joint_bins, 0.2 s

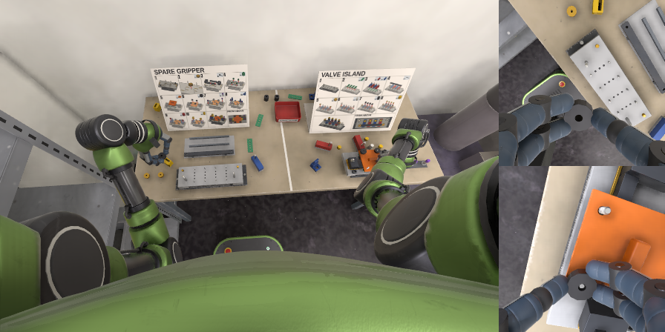R joints 44 27 55 -31 -95 -66, 423 -614 90, 11 4 -99, 92 38 11, 15, tips 0 -19 144, 12 12 146, -12 15 146. L joints 16 -2 134 34 -104 139, 428 258 322, 0 0 -100, 75 -66 0, 14, tips 0 16 145, 12 -15 147, -12 -15 146. Torso joints 844. Base. Head -4 67. Camera 92 -5 965, 39 -3 -92, -7 -100 0

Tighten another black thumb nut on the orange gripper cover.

133 139 110 160 102 205 1 128 128 128 128 128 128 128 128 128 128 128 128 128 128 128 0 128 128 128 128 128 128 128 128 128 128 128 128 128 128 128
